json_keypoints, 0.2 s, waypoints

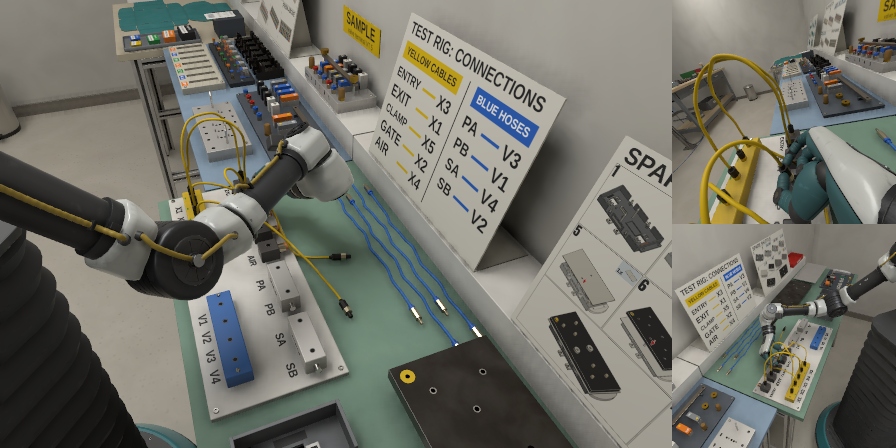R 479 -236 916, -34 69 -64, 90 44 -1, 2, tips 17 35 105, 18 58 108, 6 46 62, -10 44 55, -22 42 51. Base. Camera -166 -668 1480, 72 27 -64, 35 -94 0
{"arm": {"points": [519.7, -318.7, 993.2, 468.5, -241.1, 916.5, 488.6, -231.3, 916.2], "thumb": [16.6, 34.6, 105.5], "index": [18.4, 58.4, 107.7], "middle": [6.4, 45.7, 62.4], "ring": [-9.8, 43.5, 54.9], "little": [-22.4, 42.5, 50.5]}, "base": [0.0, 0.0, 0.000]}

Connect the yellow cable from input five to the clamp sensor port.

{"arm": {"points": [518.6, -317.2, 988.6, 469.0, -239.9, 910.6, 487.4, -231.1, 910.4], "thumb": [17.6, 42.6, 102.5], "index": [20.3, 48.8, 101.6], "middle": [6.5, 45.4, 61.7], "ring": [-10.0, 43.0, 55.5], "little": [-21.7, 42.4, 50.0]}, "base": [-0.1, -0.1, 0.000]}
